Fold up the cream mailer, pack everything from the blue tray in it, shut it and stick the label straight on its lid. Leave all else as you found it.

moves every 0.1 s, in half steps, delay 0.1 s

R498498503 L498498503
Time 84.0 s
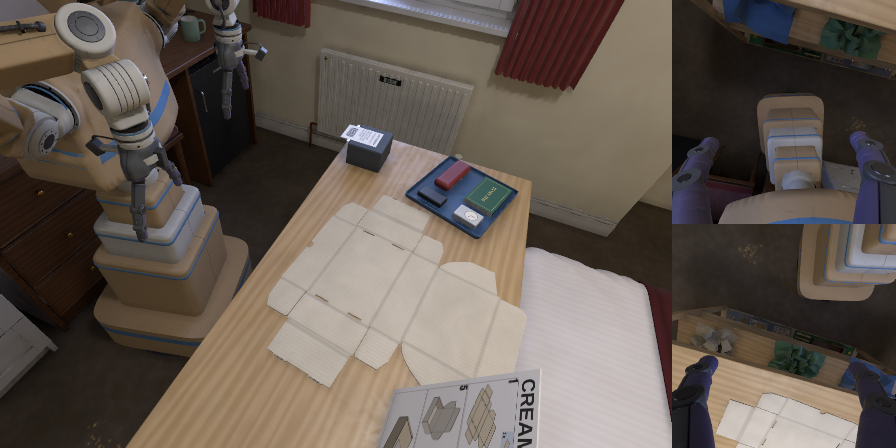C546 R428628378500600501514499599126t500426646i500574647e379557355 L447624473499600500487500401126t500575646i500426647e424555523

B502499498
B507496495
B515491489
R501498498 B523486483
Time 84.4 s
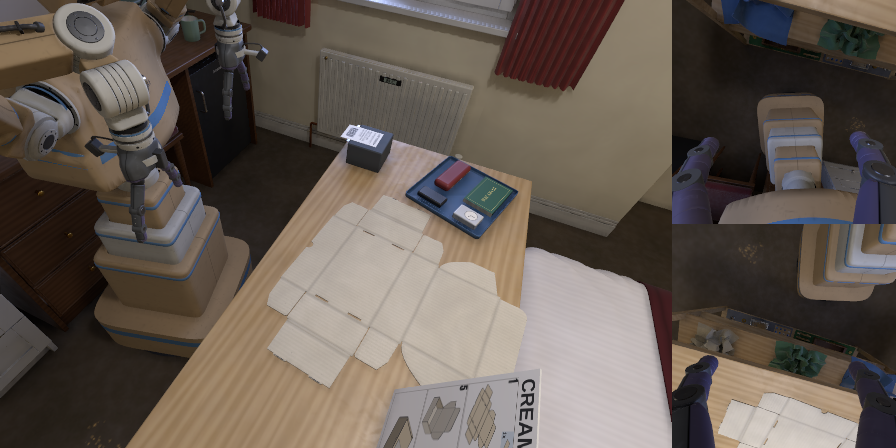C546 R429628375500600501515499599126t500426646i500574647e380557352 L450624470499600500486500401126t500575646i500426647e428555519

B529482479
B535478474
B539475470
B543472467
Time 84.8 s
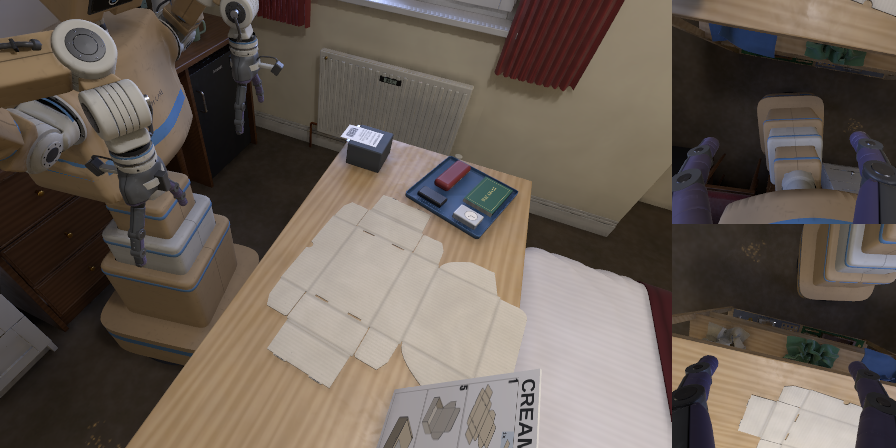C546 R434628359500600501522499597126t500426646i500574647e383557341 L462624453499600501479500402126t500575646i500426647e443555504

B546471466
B547471465
B546471466
B544472468
